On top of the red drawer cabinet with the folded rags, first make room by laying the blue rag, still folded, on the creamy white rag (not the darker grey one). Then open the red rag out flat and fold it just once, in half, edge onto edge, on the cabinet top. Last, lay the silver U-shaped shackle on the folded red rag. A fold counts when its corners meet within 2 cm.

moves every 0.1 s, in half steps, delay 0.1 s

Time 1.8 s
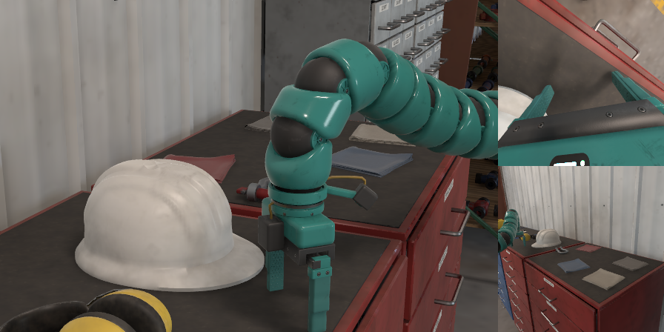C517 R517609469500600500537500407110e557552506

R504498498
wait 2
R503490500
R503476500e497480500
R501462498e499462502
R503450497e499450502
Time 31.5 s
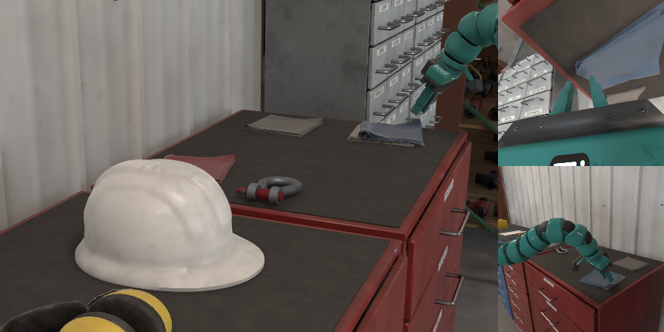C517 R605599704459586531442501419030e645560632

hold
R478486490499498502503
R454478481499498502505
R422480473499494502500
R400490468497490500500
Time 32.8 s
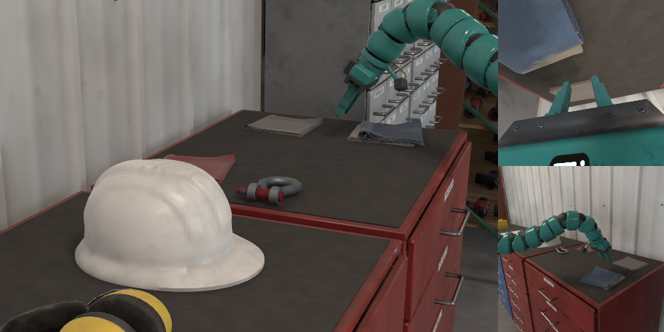C517 R551597684454586521457499410039e612552625

R401500438502488501500e438476478
R403502435502488501500
R406496435502490501500
R409502429500490500503
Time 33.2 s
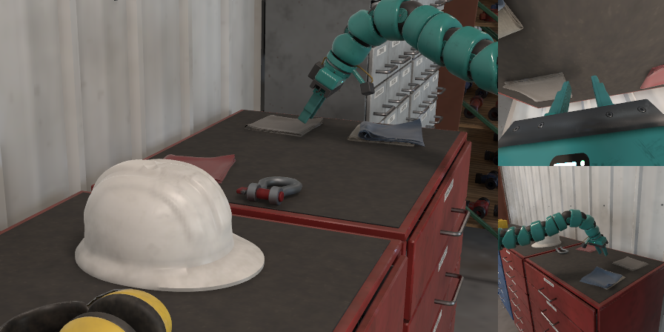C517 R528598670452586517466499406039e600548620

R408500426500488500500
R411502423500488500500
R415500421500490500500e435470463
R419498419500490500500
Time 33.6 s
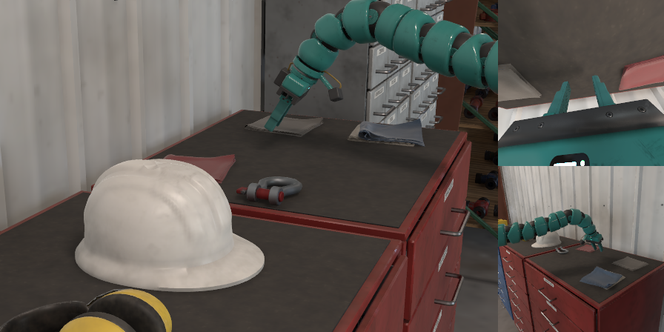C517 R511599656451586513473499404042e587544612

R422498419502488501500
R426500417502488501500
R440502428500492500500
R457498445500494500503
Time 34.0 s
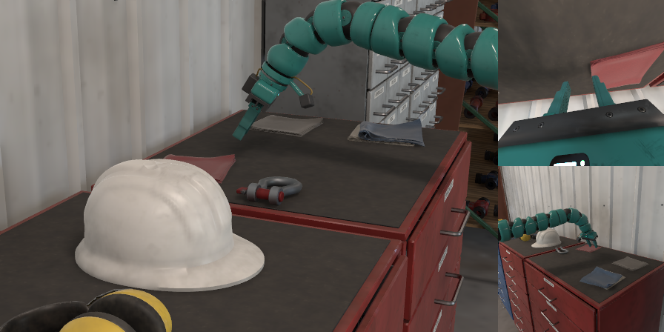C517 R494599639451586510480500402042e575541604

R478496470
hold
hold
R506496499
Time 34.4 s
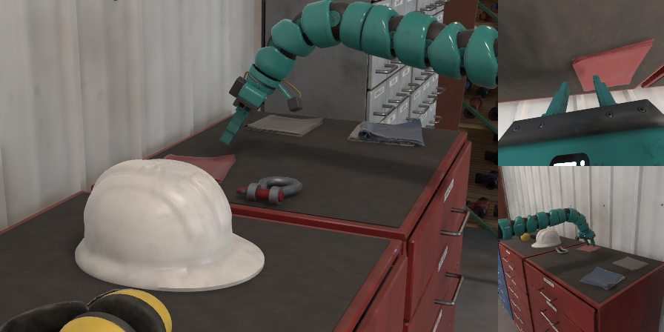C517 R492599637450586509481500402045e573541601

hold
hold
Re491542498
hold
R505504497
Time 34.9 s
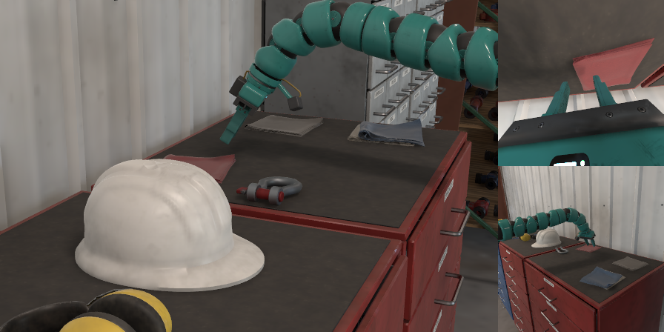C517 R492599636450586509481500402045e572547601

hold
R503500493500500500505
R495504481
R483512463500498500514
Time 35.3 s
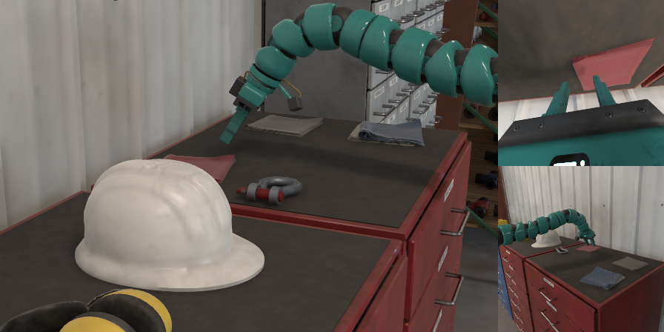C517 R491599635450586509481500402045e572548600

R470518445500498497500
R465524435500500497513
R467524440
R477524456
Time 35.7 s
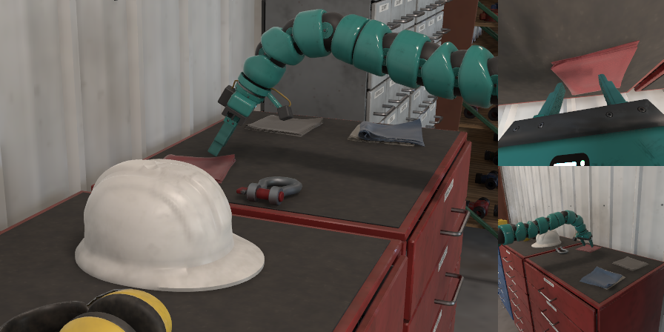C517 R485604625451587509482500402064e566549593

R492524475500498500500
R502526491e493506497
R516516503500502497500
R528504507498508493500
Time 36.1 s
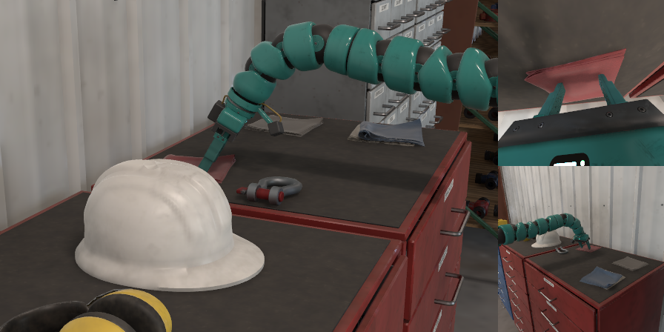C517 R482609621452587508483500402064e565550592

R537502512498508490500
R537502512497508487500
R537502512497508487500e501494508
R534500509498508490500
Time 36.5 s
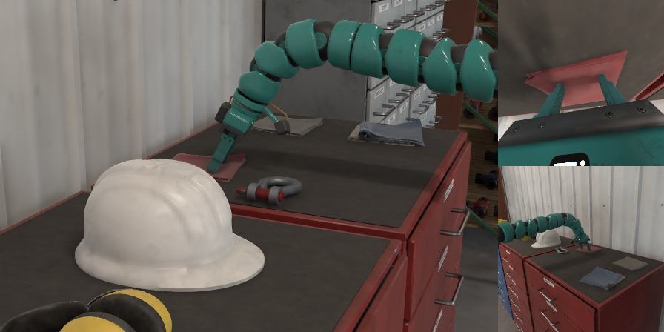C517 R488610623458590510477500403064e566547593

R525500504498506493500
Re499510502
hold
hold
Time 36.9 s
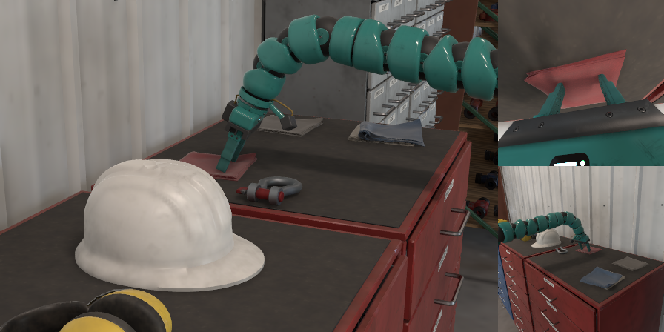C517 R492610625462592510474500404064e567547594

hold
R522502505498504493500
R542502511496508486500e500496510
R561502513494510482500
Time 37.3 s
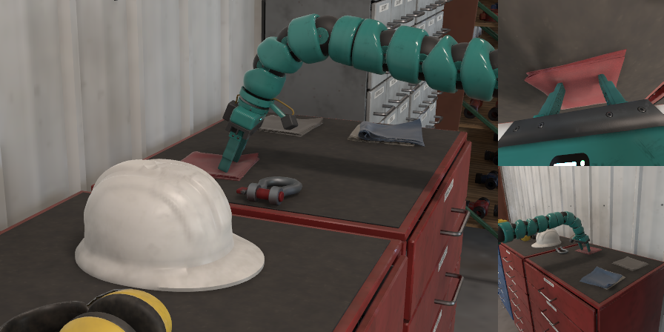C517 R495610626466594510471500404064e567546594

R569502510492512478500
R573502502492512475500
R573502492492510475500
R572502481492504475500
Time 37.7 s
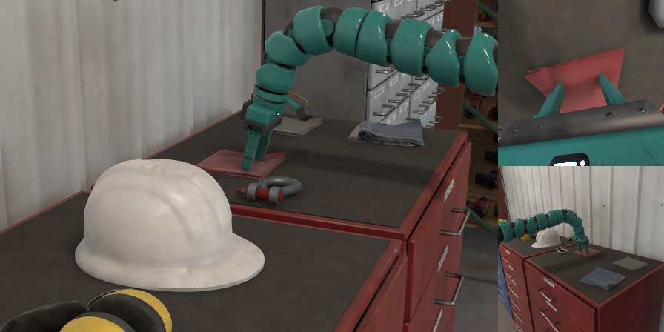C517 R509610627482598507464500407064e570542596

R570502474489502476500
R568502467490500477500e513522503
R566502466492500481500
R565502465494500488500e537508499
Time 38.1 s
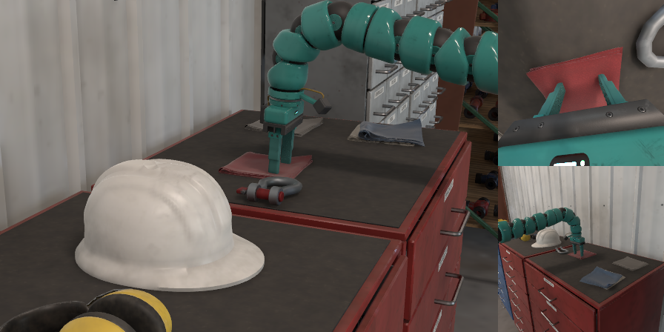C517 R522610621497600502463500407064e574544596

R565502468496500492500
R562500471497500495500
R547498476497500495497
R533480488
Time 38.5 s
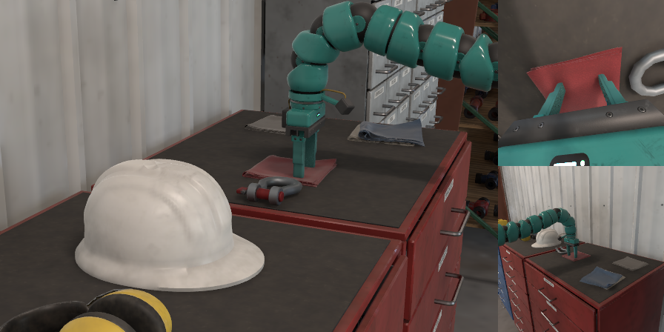C517 R533610616501600500463500407064e584545595

R523462503498500496496
R542460531497502495496
R565472553496502492500
R568480555495502493496
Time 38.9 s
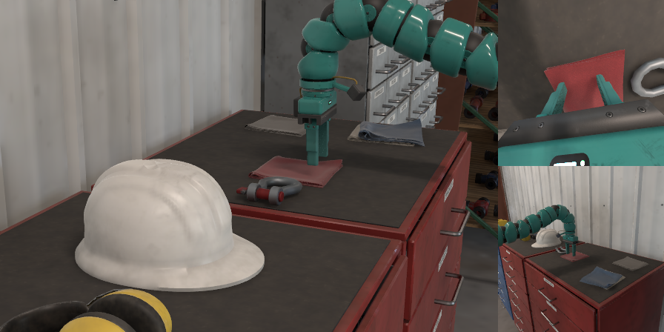C517 R541604621504600498462500407057e589542599

R554484544497502495500
R531492522498502496496
R512496504
R503498497501500498495
